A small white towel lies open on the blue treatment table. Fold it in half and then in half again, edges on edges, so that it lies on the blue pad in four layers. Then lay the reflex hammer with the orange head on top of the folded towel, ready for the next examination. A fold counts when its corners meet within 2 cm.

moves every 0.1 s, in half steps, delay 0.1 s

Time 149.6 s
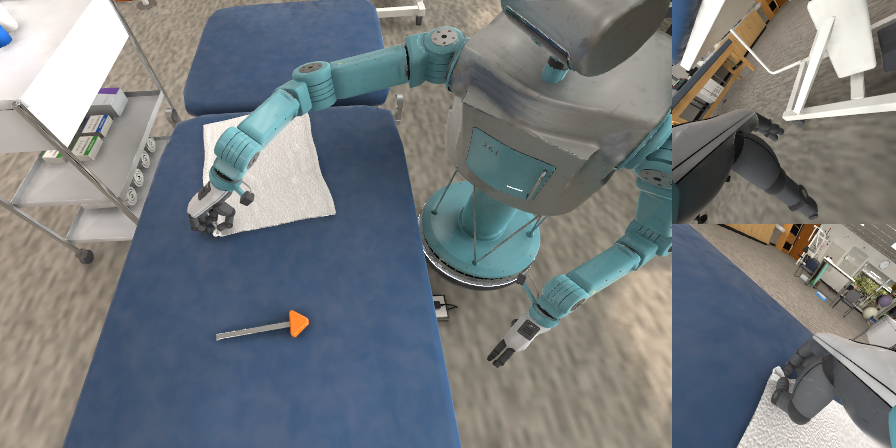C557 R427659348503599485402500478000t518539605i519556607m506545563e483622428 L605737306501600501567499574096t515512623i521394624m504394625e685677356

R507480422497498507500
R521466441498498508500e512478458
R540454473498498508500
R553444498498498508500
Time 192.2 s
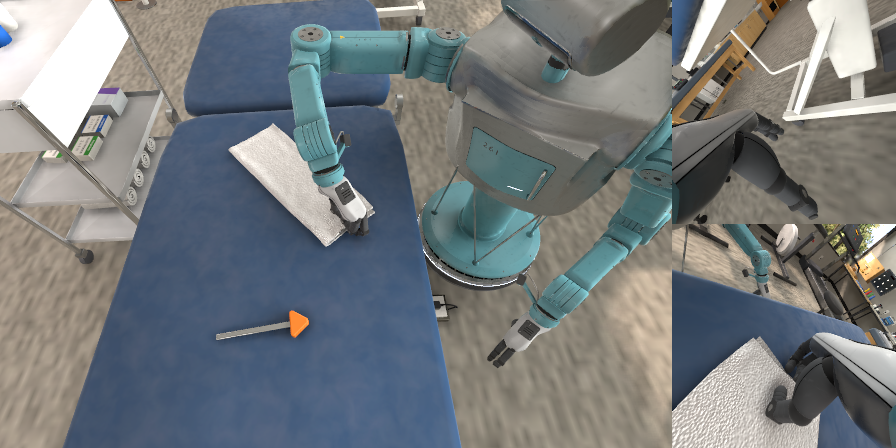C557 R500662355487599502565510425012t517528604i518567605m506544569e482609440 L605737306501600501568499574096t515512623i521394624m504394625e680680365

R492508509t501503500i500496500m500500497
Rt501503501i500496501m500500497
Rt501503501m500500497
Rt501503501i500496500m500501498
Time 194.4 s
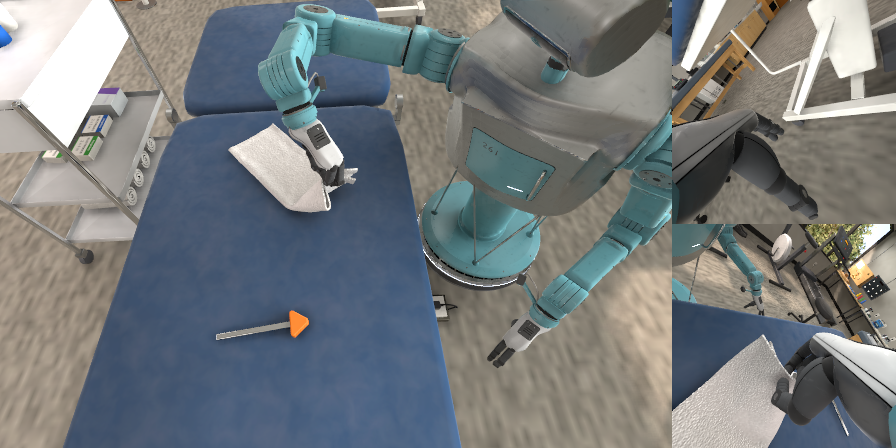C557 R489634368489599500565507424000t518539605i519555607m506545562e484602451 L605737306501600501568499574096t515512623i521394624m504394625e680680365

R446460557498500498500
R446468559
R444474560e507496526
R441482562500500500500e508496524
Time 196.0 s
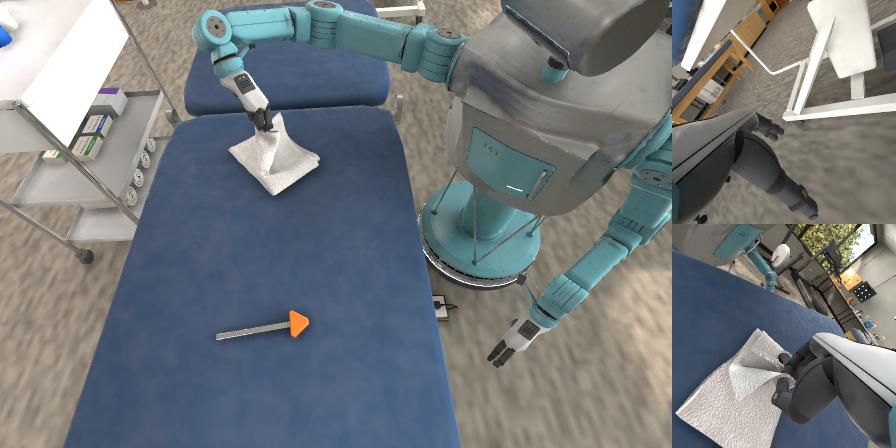C557 R448639411494600496566501424000t518539605i519555607m506545562e488607468 L605737306501600501568499574096t515512623i521394624m504394625e680680365

hold
hold
hold
hold
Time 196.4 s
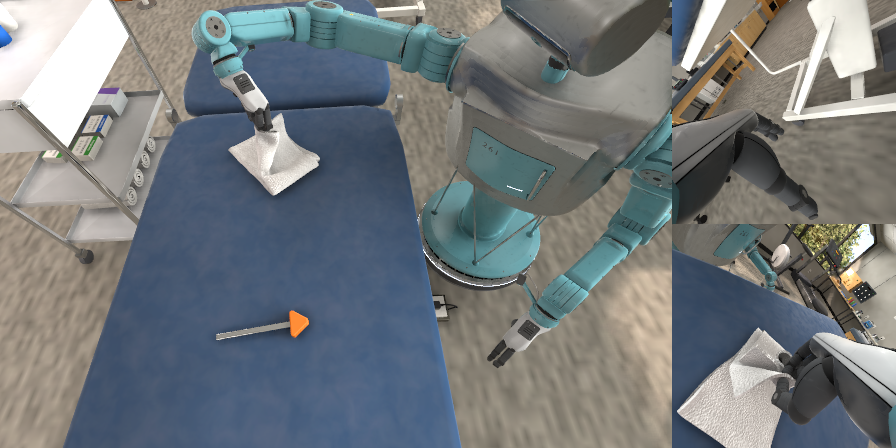C557 R448639411494600496566501424000t518539605i519555607m506545562e488607468 L605737306501600501568499574096t515512623i521394624m504394625e680680365

hold
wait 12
R492512509
R482526519
R475538526
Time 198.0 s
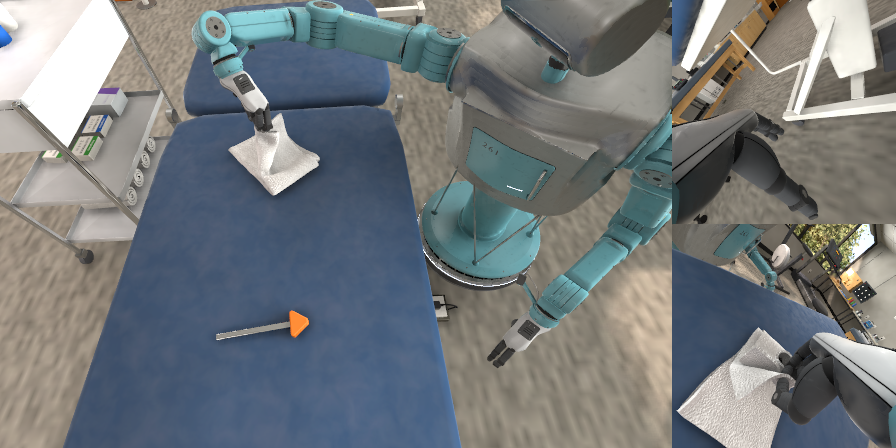C557 R448640412494600496566501424000t518539605i519555607m506545562e488608468 L605737306501600501568499574096t515512623i521394624m504394625e680680365

R472544527
R475550524498498502500
R480548521
R487540514
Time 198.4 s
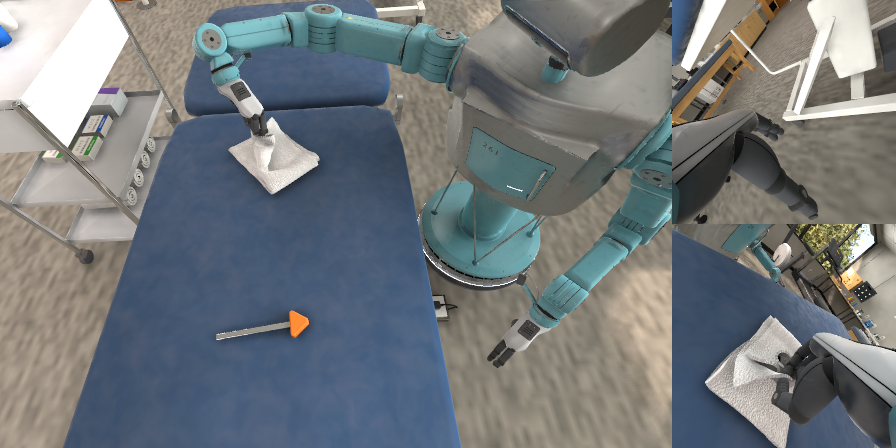C557 R442649417494600495566500425000t518539605i519555607m506545562e487610467 L605737306501600501568499574096t515512623i521394624m504394625e680680365

R493528507i501494497
R497516504t501502499i501498498m500500503e498496500
Rt500495501i499505500m500499506
Rt500490501i499510500m500499510
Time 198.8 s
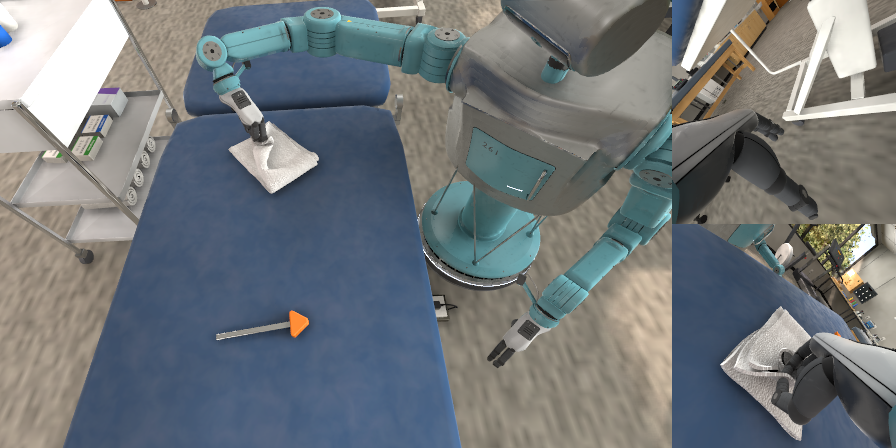C557 R440655419494600494566500425000t518539605i519555607m506545563e487611467 L605737306501600501568499574096t515512623i521394624m504394625e680680365

R500500500t500489502i499510501m500499508
Rt500493501i499508500m500500505
Rt500497500i499505500m500500502
Rm500500501
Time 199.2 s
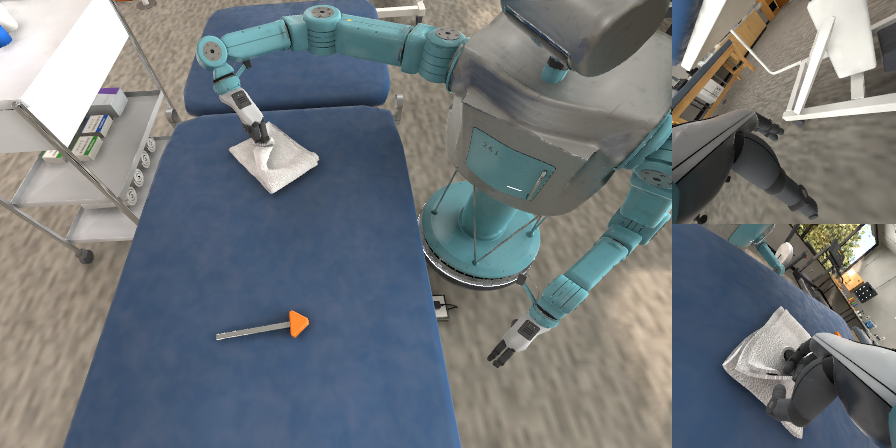C557 R440655419494600494566500425011t518528607i518566608m506543573e487611467 L605737306501600501568499574096t515512623i521394624m504394625e680680365

hold
R498498500
R498498502i500500501
R495498505499500504500i500499501
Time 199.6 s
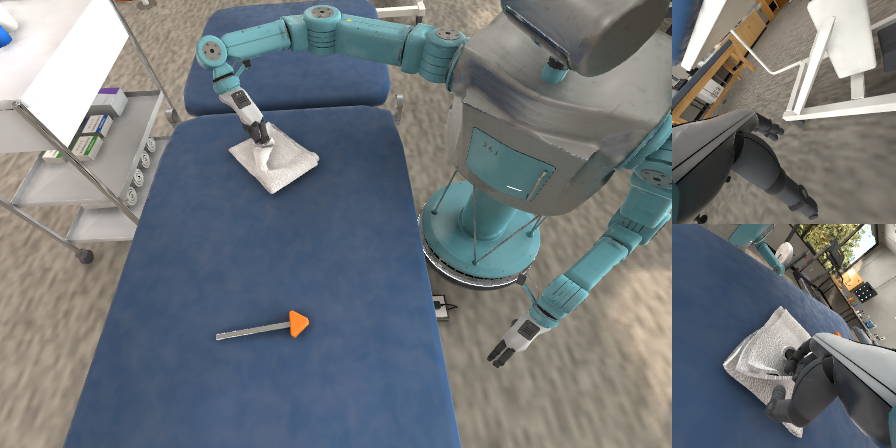C557 R440655419494600494566500425013t518528606i517569607m506543574e487611467 L605737306501600501568499574096t515512623i521394624m504394625e680680365

R492498511499502506500i500498500
R487496516496502509500
R482498519496500511500
R479498524495500513500i500499500
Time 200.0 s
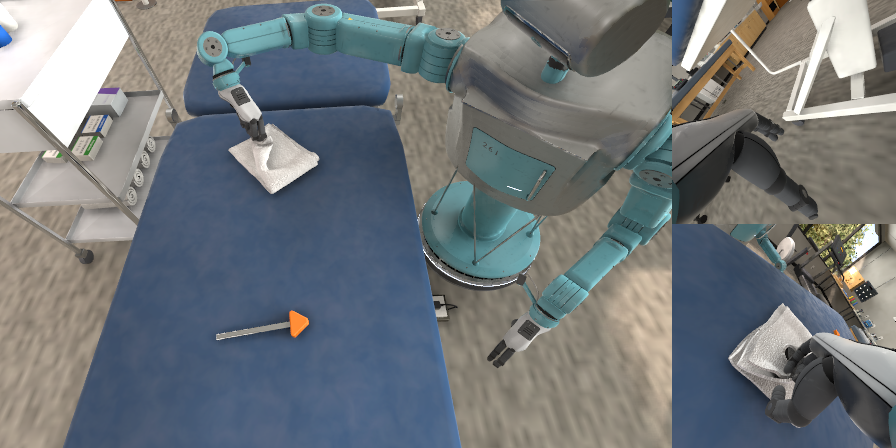C557 R438655422488599493565502424013t518527606i517567608m506543574e488611469 L605737306501600501568499574096t515512623i521394624m504394625e680680365

R479498526497502516500
R478498528495502515500
R479496526495500515500
R479486523
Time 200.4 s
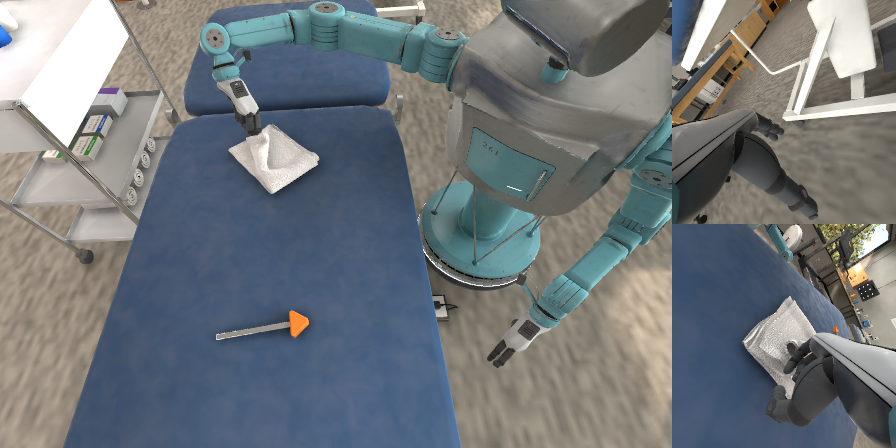C557 R433654427478597490565506424012t518528606i517566608m506543574e490611472 L605737306501600501568499574096t515512623i521394624m504394625e680680365

R482470519
R490458512
R495452505
R500448502
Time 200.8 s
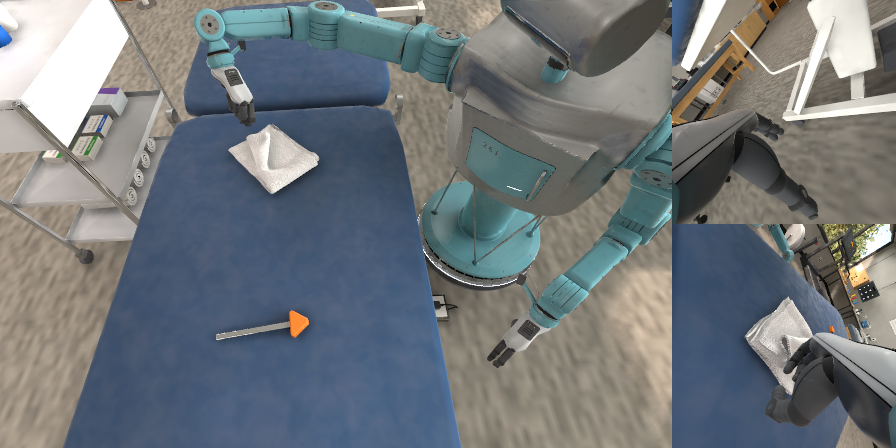C557 R430647431475596489565507424012t518528606i517566608m506543574e489609471 L605737306501600501568499574096t515512623i521394624m504394625e680680365

R500450500
R500468500
hold
hold
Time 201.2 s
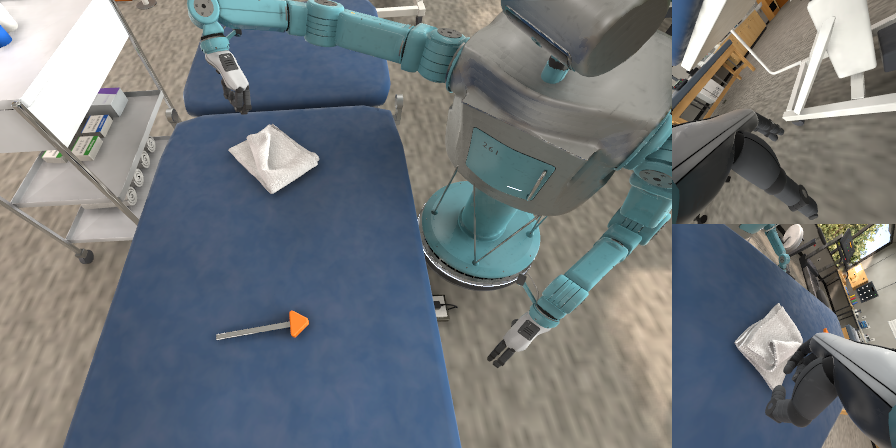C557 R430639431475596489565508424012t518528606i517566608m506543574e488607468 L605737306501600501568499574096t515512623i521394624m504394625e680680365

R500500500
hold
R507500495500504500500t500505500i501495500
R521500488500510498500
R538500481501514496500
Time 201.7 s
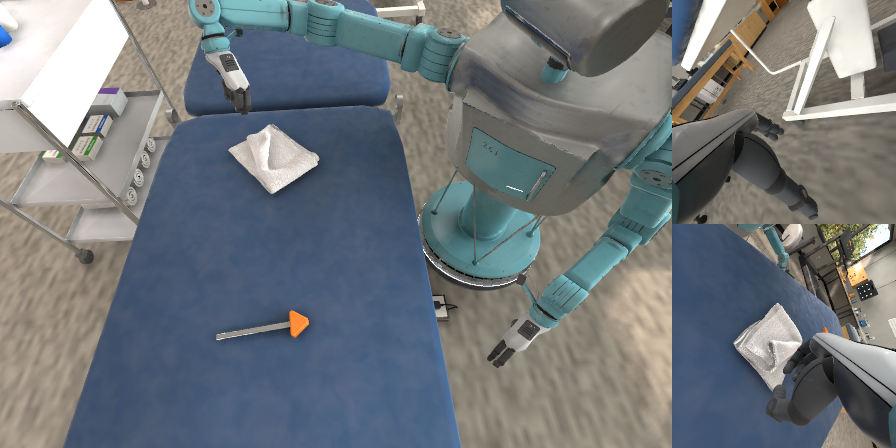C557 R431639430475596490563508423009t518530606i518564608m506543574e488607469 L605737306501600501568499574096t515512623i521394624m504394625e680680365

R550500475499518494500i500498500
R558502472500524492500t500498499i500498499
R561506469500528490500t500501498i500496498m500500498
R559508469500532490500t500499500i500499500m500500501
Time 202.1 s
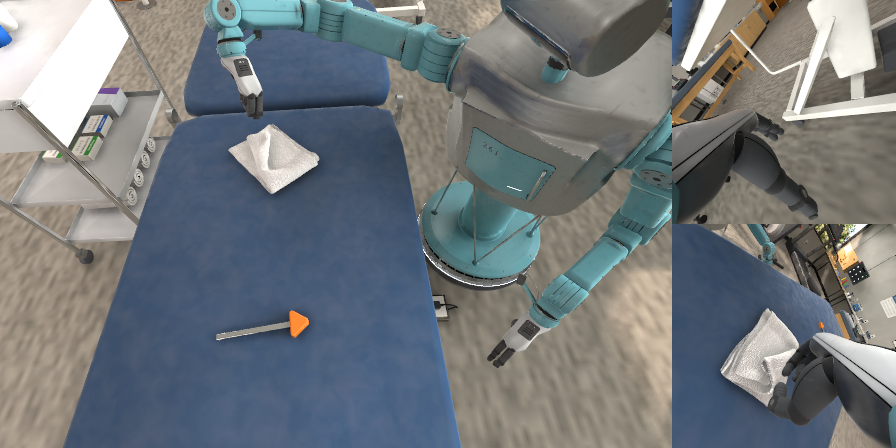C557 R440639426478597493553506416005t518532606i518561608m506543574e494609479 L605737306501600501568499574096t515512623i521394624m504394625e680680365

R552510471498532489500t500502500i500498500m500501500
R543512476498532489500t500501501i500502501m500500501
R537516479500530488500
R530522481500528490500
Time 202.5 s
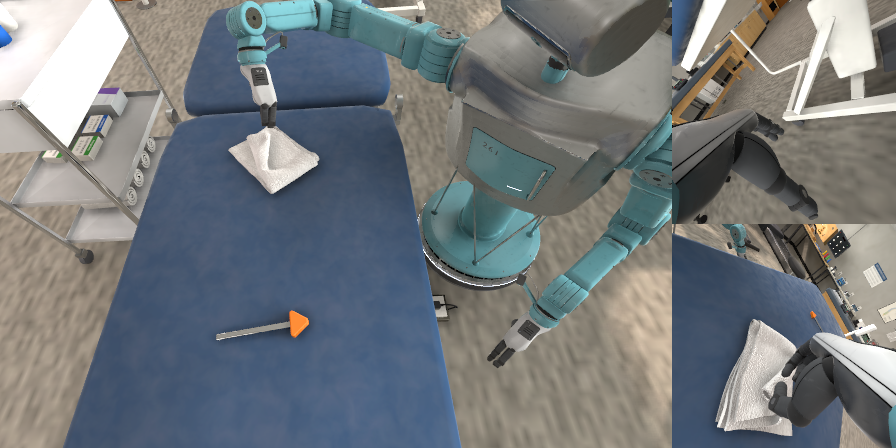C557 R452642419484599498530503405004t517533606i518560608m506543574e499611487 L605737306501600501568499574096t515512623i521394624m504394625e680680365

R524532482500524492500
R517540487499518494500
R508546489
R503542494
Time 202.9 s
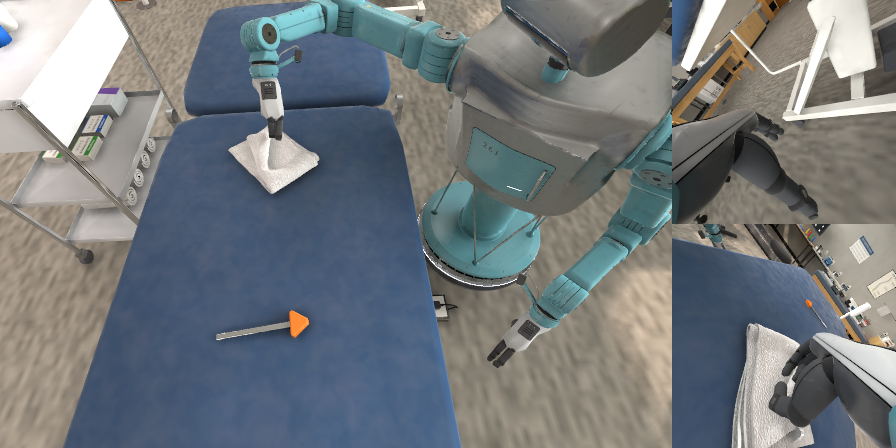C557 R457649416490599501515502401004t517533606i518561608m506543574e502612490 L605737306501600501568499574096t515512623i521394624m504394625e680680365

R500532498
R492518498
R482510497
R477506494
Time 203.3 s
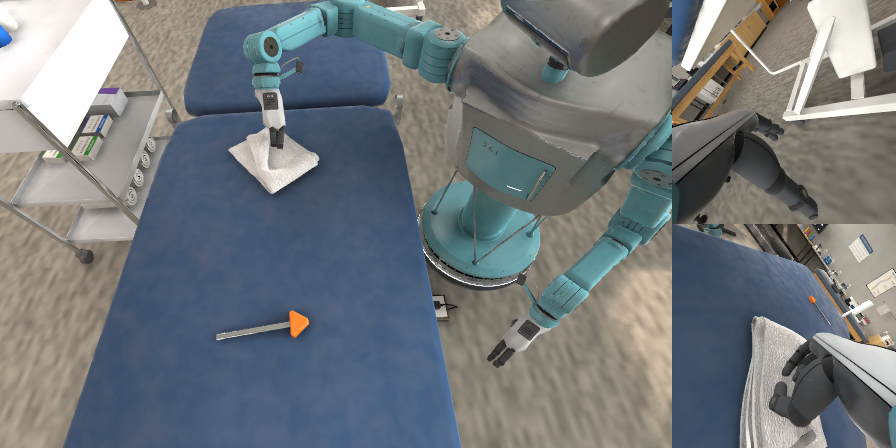C557 R456655415490599500515502401004t517533606i518561608m506543574e502612490 L605737306501600501568499574096t515512623i521394624m504394625e680680365

R473500491
R469496490
R467494490
R465492489
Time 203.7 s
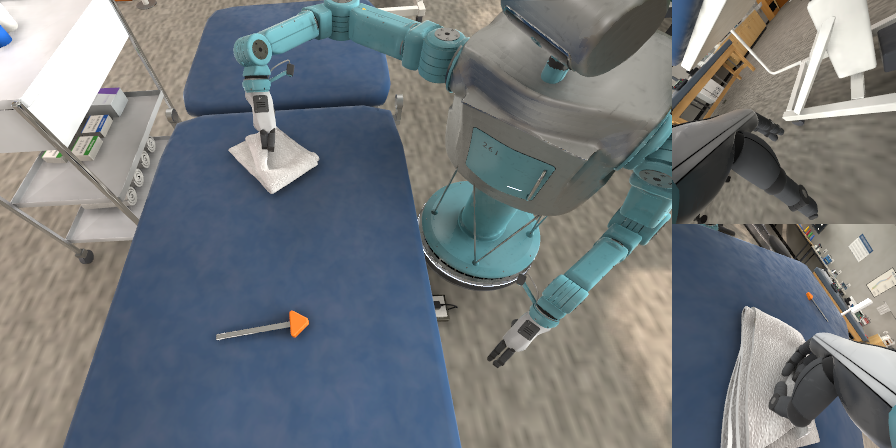C557 R450655414490600500515502401004t517533606i518561608m506543574e499612486 L605737306501600501568499574096t515512623i521394624m504394625e680680365

R465490489
R463488489
R461488491
R461488491e479490470
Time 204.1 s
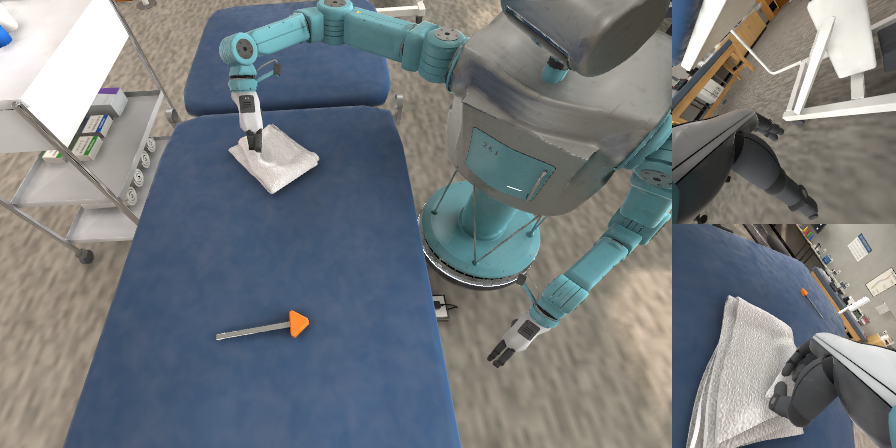C557 R442653411490600500515502401004t517533606i518561608m506543574e494612480 L605737306501600501568499574096t515512623i521394624m504394625e680680365

R461488489e480486466
R463482489
R465480489
R471474490
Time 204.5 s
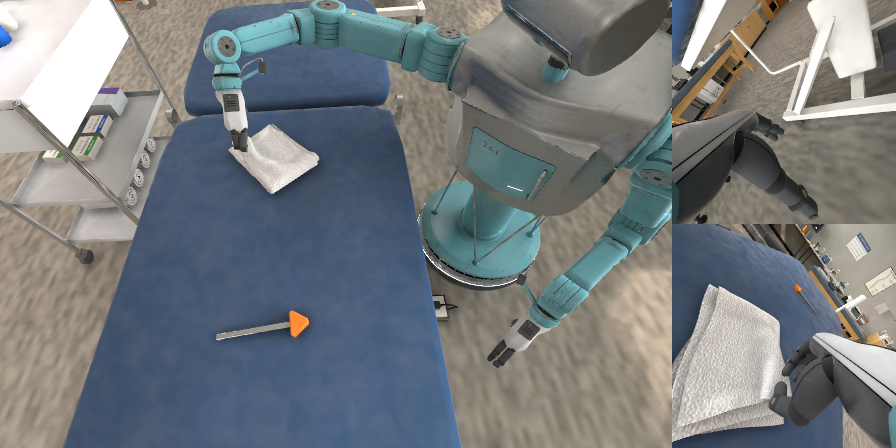C557 R434649409490600500515502401004t517533606i518561608m506543574e490610473 L605737306501600501568499574096t515512623i521394624m504394625e680680365

R479468494
R488472498
R496486499
hold
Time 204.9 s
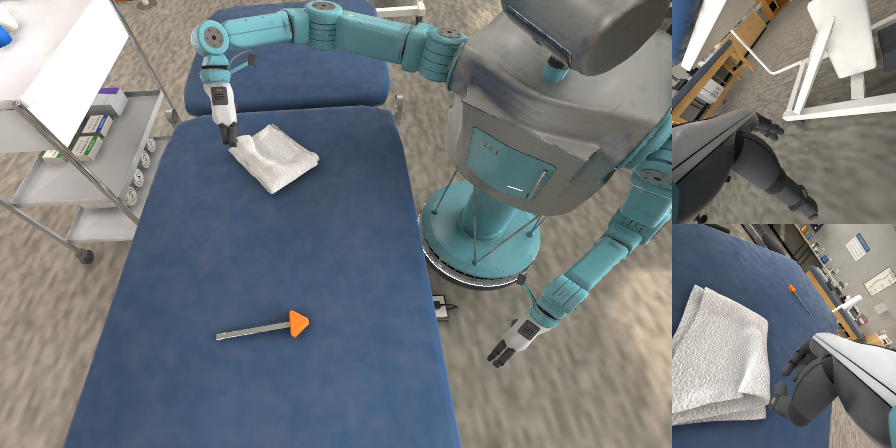C557 R431644408490599500515502401004t517533606i518561608m506543574e488608467 L605737306501600501568499574096t515512623i521394624m504394625e680680365

hold
hold
R515500509
R531502520500500498500
R549504532498500498500
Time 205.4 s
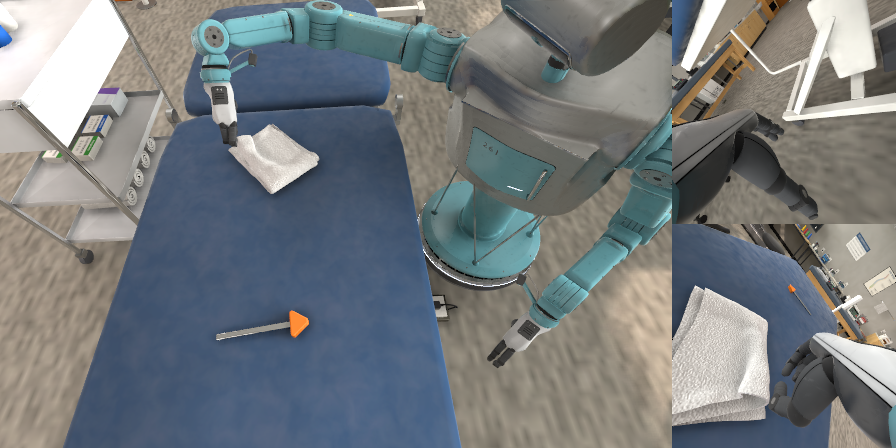C557 R432644408490599501515502401004t517533606i518561608m506543574e488608469 L605737306501600501568499574096t515512623i521394624m504394625e680680365

R558510536499500496500
R558526538499500494500
R550542534500498492500
R532550524
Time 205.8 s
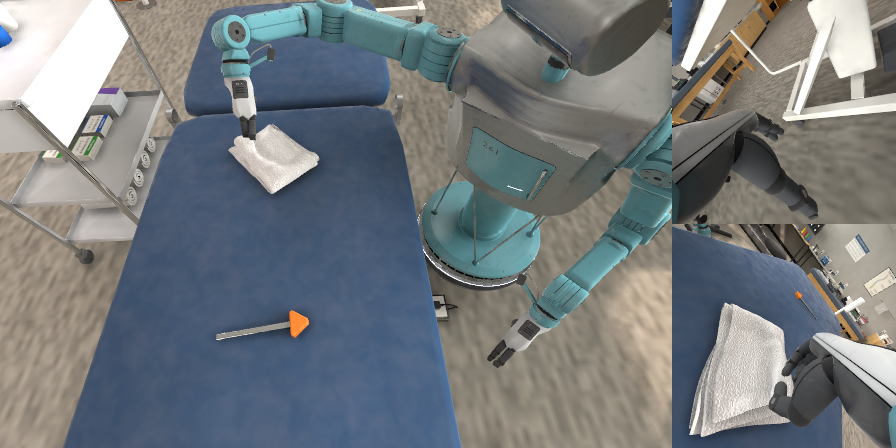C557 R443646416492600500515501401004t517533606i518561608m506543574e495611481 L605737306500600501568499574096t515512623i521394624m504394625e680680365

R516548513
R506536503498500498500
R500524500
R500512500
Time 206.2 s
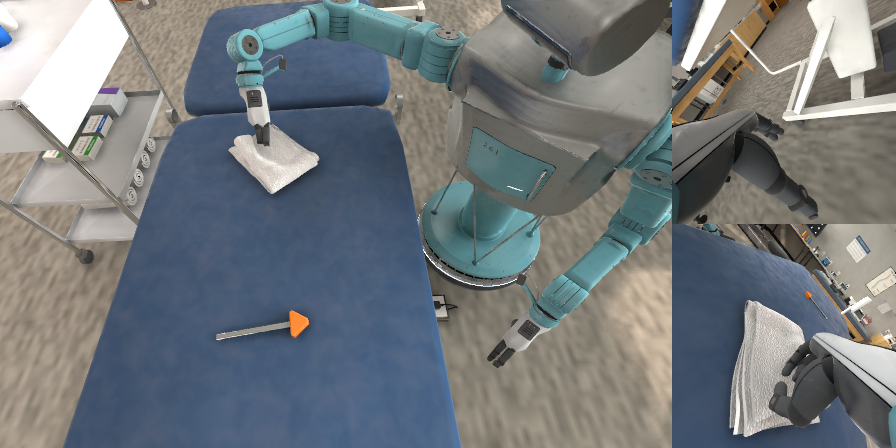C557 R447656419495600499516500401004t517533606i518561608m506543574e498612486 L605737306501600501568499574096t515512623i521394624m504394625e680680365

R502504502
R505500505
R506500509
R510500512
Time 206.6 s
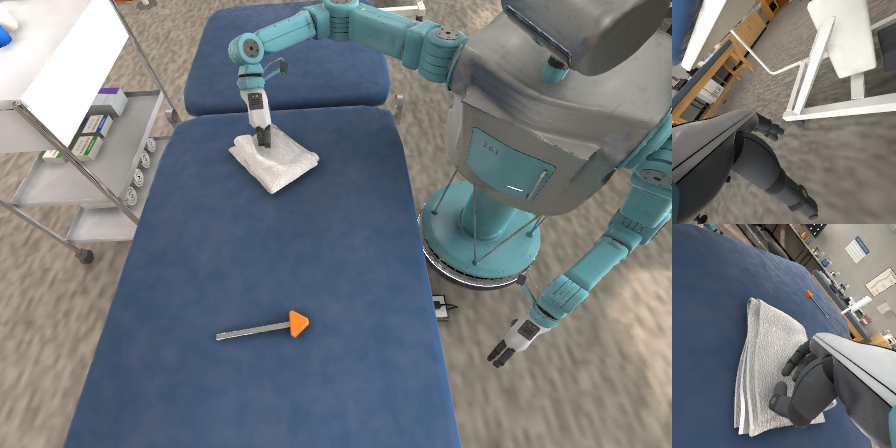C557 R448657419495600499516500401004t517533606i518561608m506543574e499612486 L605737306501600501568499574096t515512623i521394624m504394625e680680365

R511500514
R510500514
R508498512
R507494507
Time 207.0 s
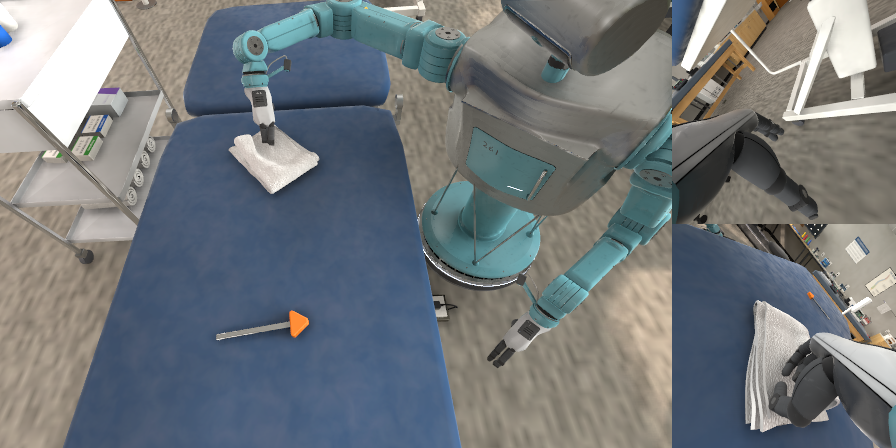C557 R450657422495600499516500401004t517533606i518561608m506543574e501613489 L605737306501600501568499574096t515512623i521394624m504394625e680680365

R502490502
R498480498
R495468493
R487456481
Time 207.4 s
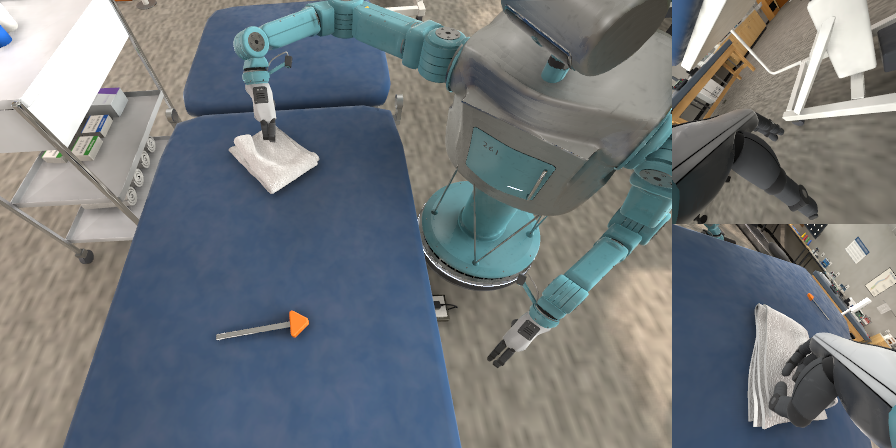C557 R450655423495600499516500401004t517533606i518561608m506543574e501612490 L605737306501600501568499574096t515512623i521394624m504394625e680680365

R478452467
R468454453
R464460444
R467474447
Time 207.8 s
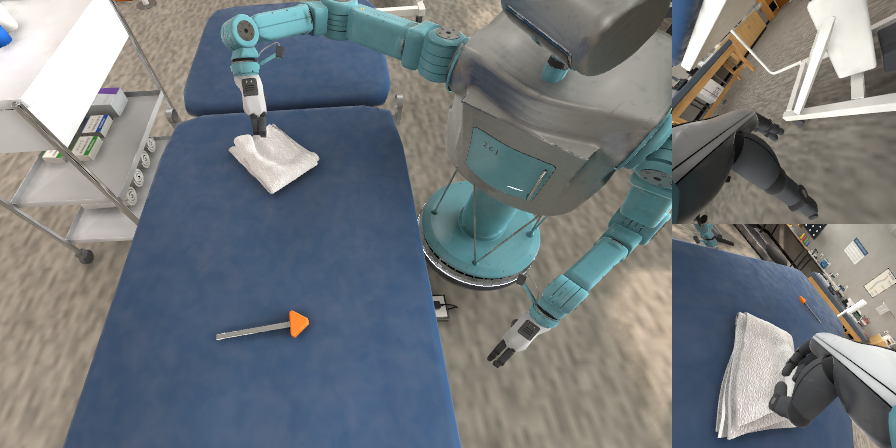C557 R446645417495600499516500401004t517533606i518561608m506543574e496611483 L605737306501600501568499574096t515512623i521394624m504394625e680680365

R474484456e473484458
R484494477
R494496491
hold
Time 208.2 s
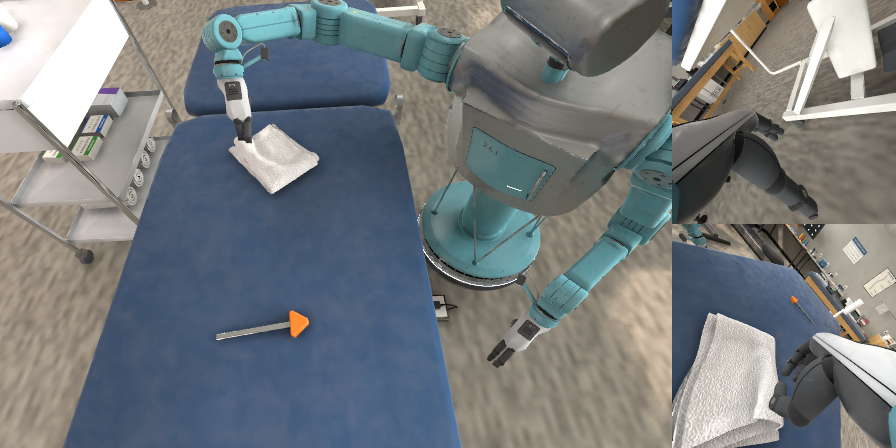C557 R441641408495600499516500401004t517533606i518561608m506543574e490608473 L605737306501600501568499574096t515512623i521394624m504394625e680680365

hold
hold
R508504512500496502500
R516510523499492504500
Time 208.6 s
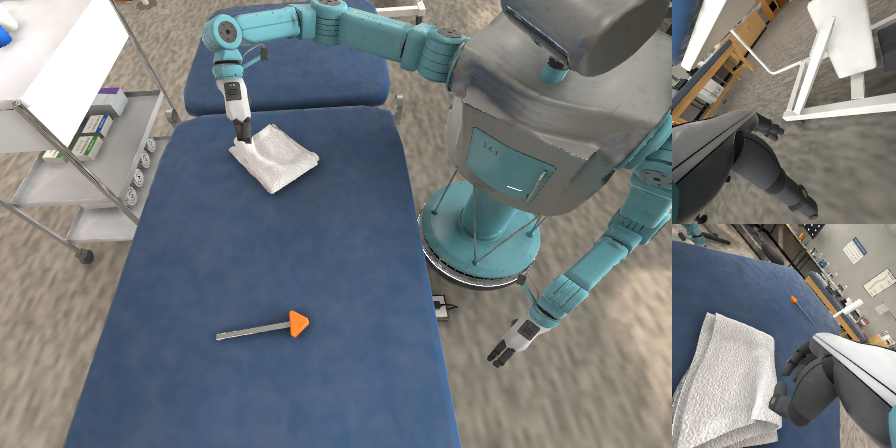C557 R441641408495600499516500401004t517533606i518561608m506543574e490608473 L605737306501600501568499574096t515512623i521394624m504394625e680680365

R522518533499488506500
R524526535498484508500
R521534530498480508500
R514540521498480508500
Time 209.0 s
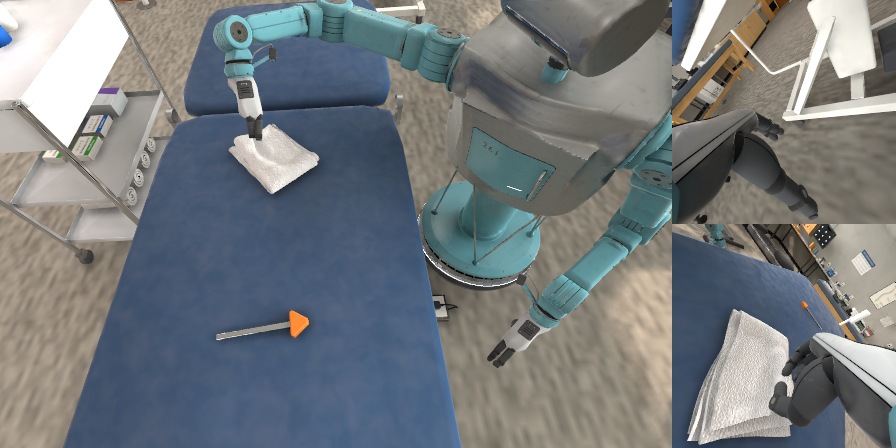C557 R445646414490599497526500403004t517533606i518561608m506543574e494610480 L605737306501600501568499574096t515512623i521394624m504394625e680680365

R506540511499484506500
R501532504499488504500
R498524500500492502500
R496518497
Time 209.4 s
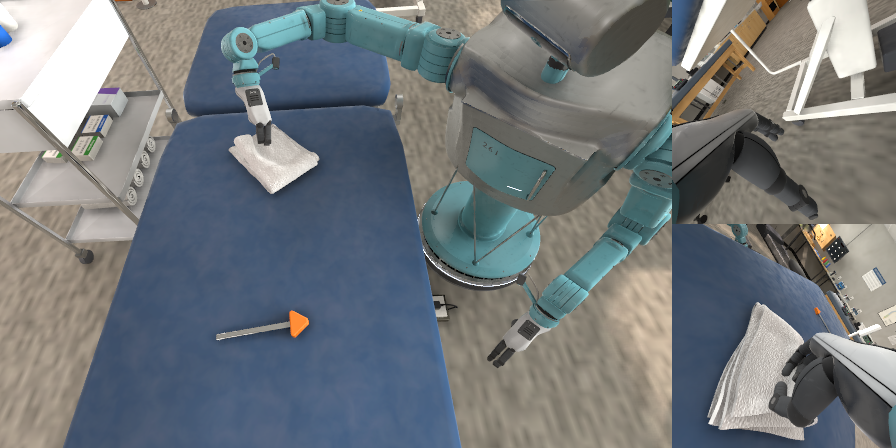C557 R446653416486599495536501407004t517533606i518561608m506543574e496612483 L605737306501600501568499574096t515512623i521394624m504394625e680680365

R489512492
R480506486
R475504483
R473502483
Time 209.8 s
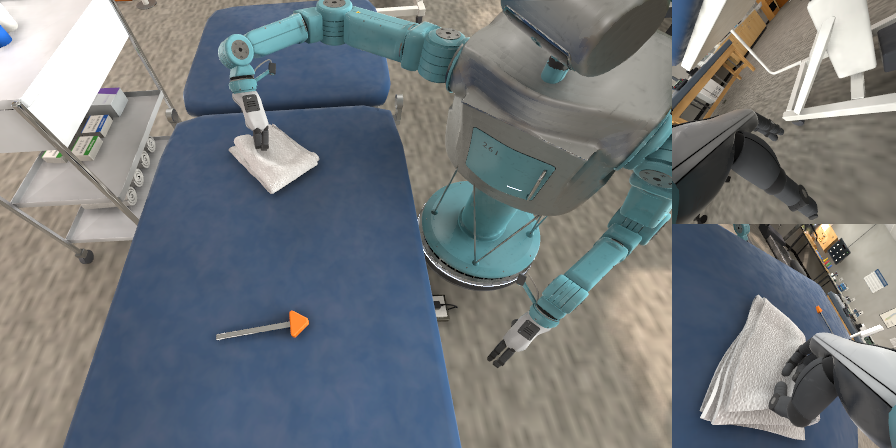C557 R443656414486599495537501407004t517533606i518561608m506543574e494612480 L605737306501600501568499574096t515512623i521394624m504394625e680680365

R471500480
R471498480
R471500480
R471500480500500502500
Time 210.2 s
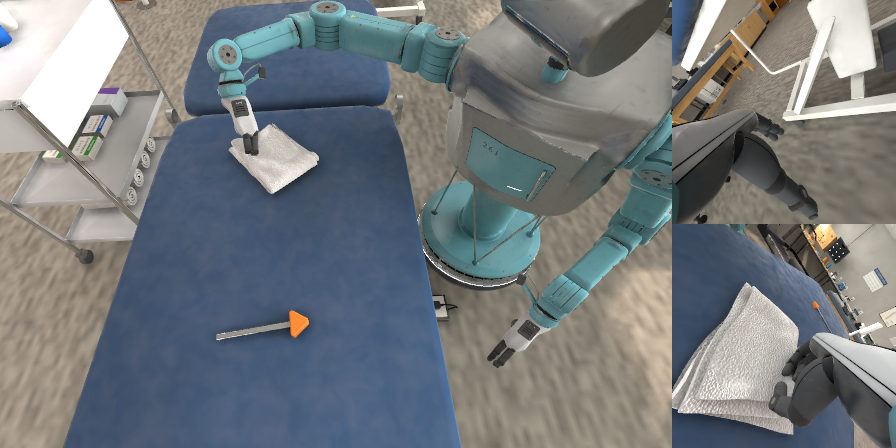C557 R437656410486599495537500407004t517533606i518561608m506543574e490611474 L605737306501600501568499574096t515512623i521394624m504394625e680680365

R471500480
R471498482
R473496483
R475492483
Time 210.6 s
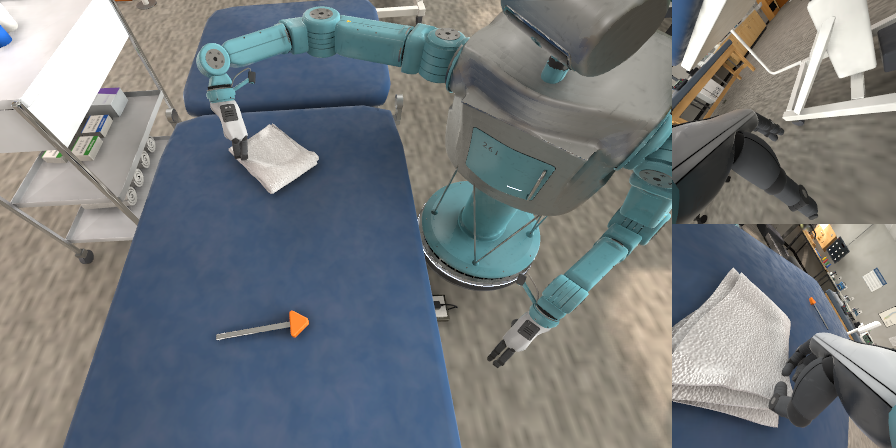C557 R431655406486599495537500407004t517533606i518561608m506543574e487611466 L605737306501600501568499574096t515512623i521394624m504394625e680680365

R478482486e490486466
R482472486500502500500
R494462487501512496500
R507458487502524492500
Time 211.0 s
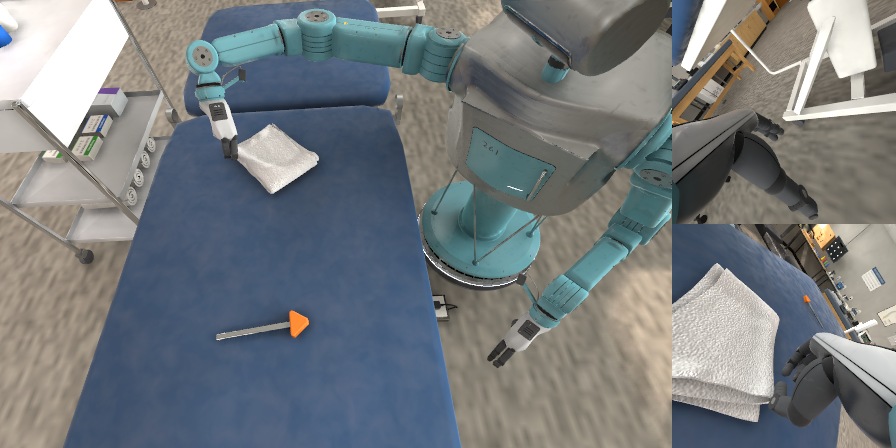C557 R427651403486599495536500407004t517533606i518561608m506543574e484609458 L605737306501600501568499574096t515512623i521394624m504394625e680680365

R521456488502530492500
R531462488502528492500
R524478490501518494500
hold
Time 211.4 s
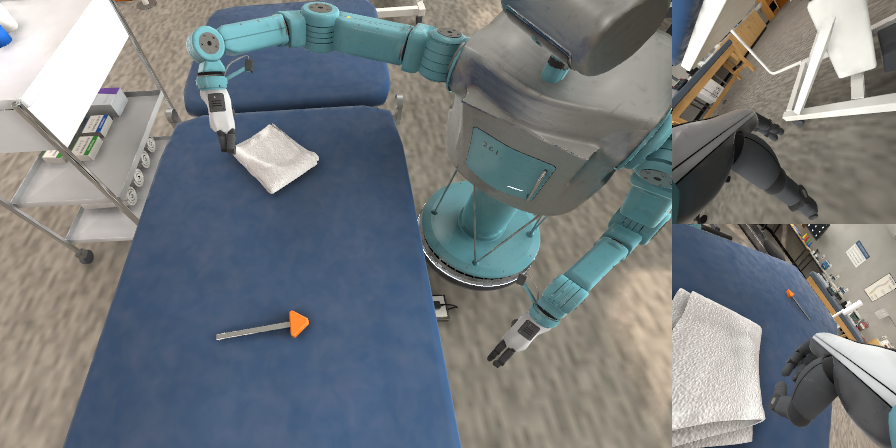C557 R432643400491600498517500401004t517533606i518561608m506543574e486606463 L605737306501600501568499574096t515512623i521394624m504394625e680680365

hold
hold
R504500511498494500500t500497500i499503500
R510500524498486500500t500492501i499507500
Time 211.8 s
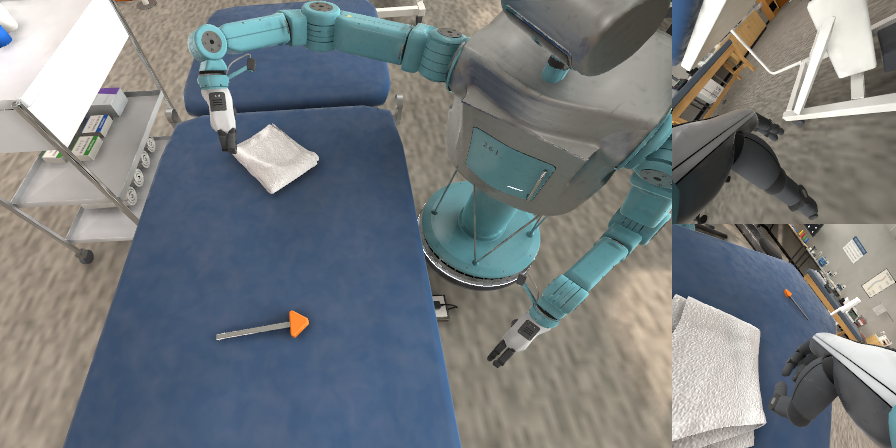C557 R433642400492600499516500401004t517533606i518561608m506543574e486606464 L605737306501600501568499574096t515512623i521394624m504394625e680680365

R513500537496478497500
R516502542494474497500t500496500
R518504546495470495500
R519504548495466495500
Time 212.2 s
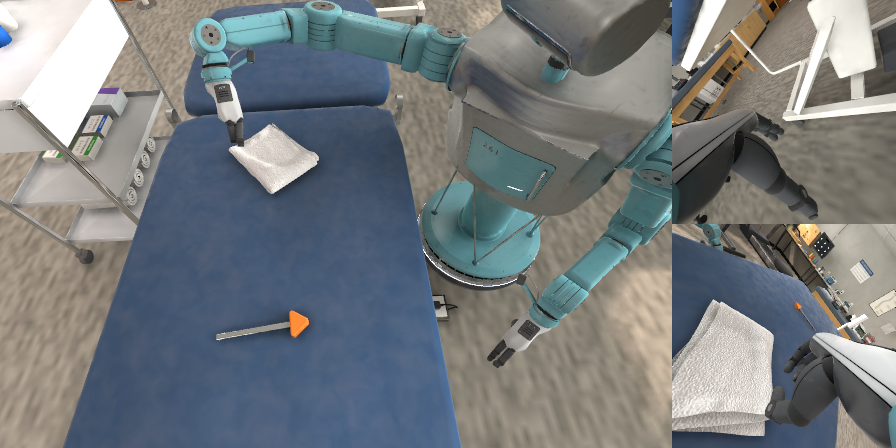C557 R436643408494600494532496405014t517526607i517568608m506543574e487607466 L605737306501600501568499574096t515512623i521394624m504394625e680680365

R516506542495466495500
R514506535495470495500
R513508529496478497500
R511508527498486498500
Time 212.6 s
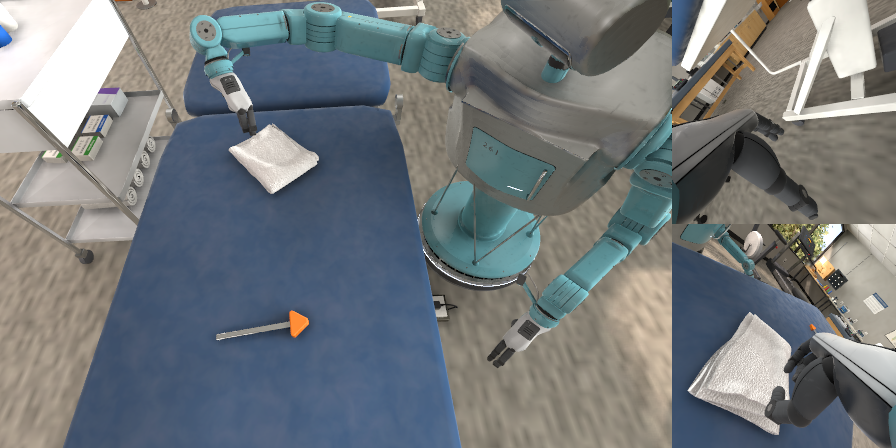C557 R439644416499599489552491415015t518526607i517568608m506543574e487608466 L605737306501600501568499574096t515512623i521394624m504394625e680680365

R508506522
R506504513
R503502507500500500500
hold
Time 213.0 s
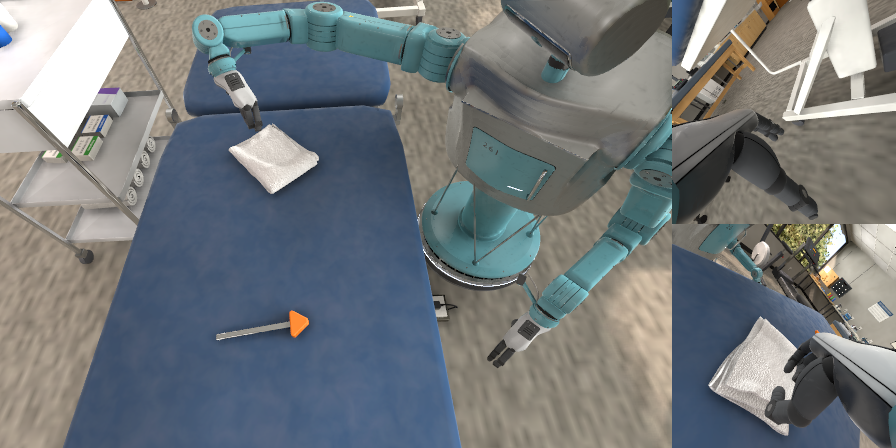C557 R441645420500599489556491417015t518526607i517568608m506543574e488609468 L605737306501600501568499574096t515512623i521394624m504394625e680680365

hold
R503512505
R508524510498500498500
R510536512496500497500
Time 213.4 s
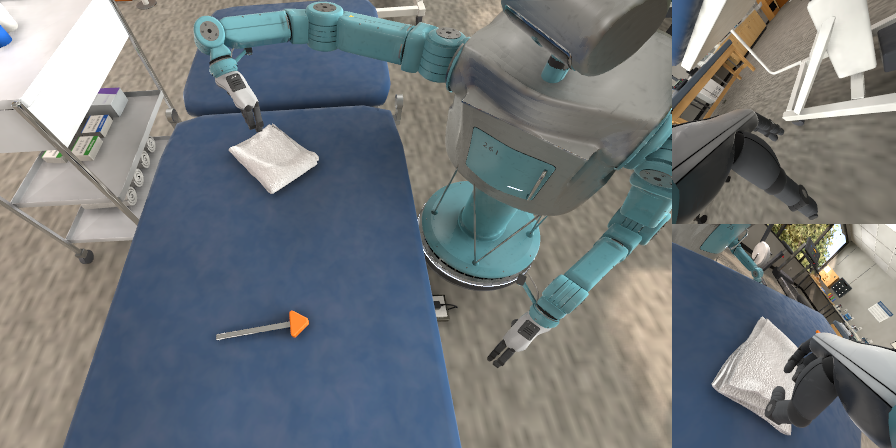C557 R441647421500599489556490417015t518526607i517568608m506543574e488609469 L605737306501600501568499574096t515512623i521394624m504394625e680680365

R510544510
R507544507498500500500
R503536505
R502524502
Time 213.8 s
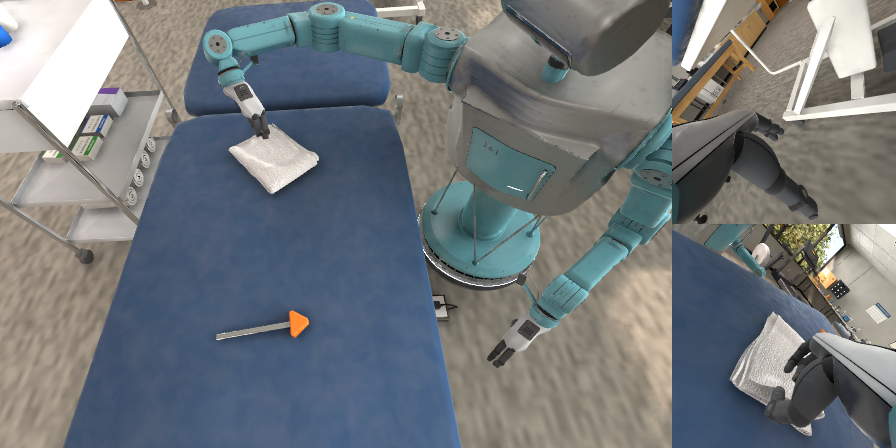C557 R443655423502599487556488418015t518526607i517568608m506543574e490612473 L605737306501600501568499574096t515512623i521394624m504394625e680680365

R502514500
R500506500
hold
hold
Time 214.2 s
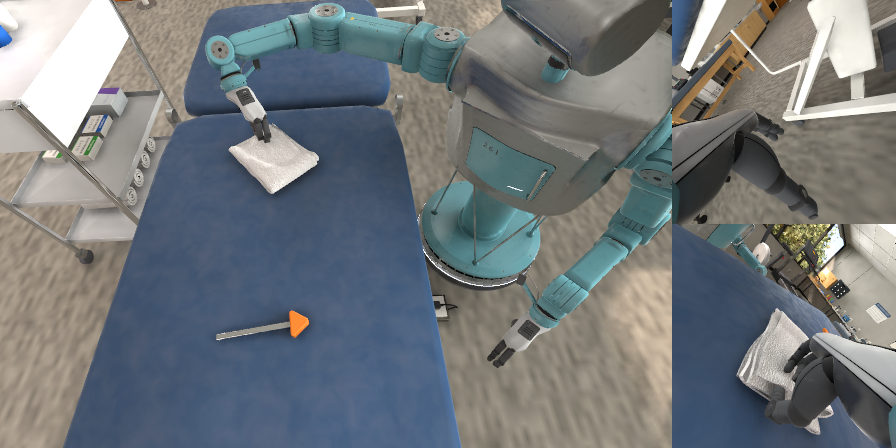C557 R443658423501599487556488418015t518526607i517568608m506543574e490613473 L605737306501600501568499574096t515512623i521394624m504394625e680680365

hold
R502500498502500500500t500501499i500498499
R503502496504500501500t500504499i501496499m500500498
R503502494504500503500t500507498i501494498m500500497
R503500494504500503500t500507498i501494498m500500497
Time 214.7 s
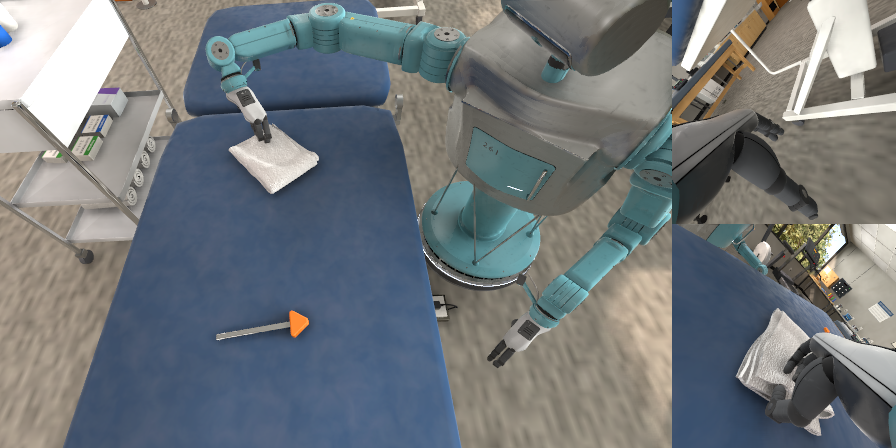C557 R443658423501599488556490418011t518528606i518565607m506543573e490613473 L605737306501600501568499574096t515512623i521394624m504394625e680680365

R503500496504500503500t500506498i500495498m500500497
R503500494504500503500m500500497
R503500494504500503500t500503500i500497500m500500497
R503498494506500503500t501503500i501497500m500500497
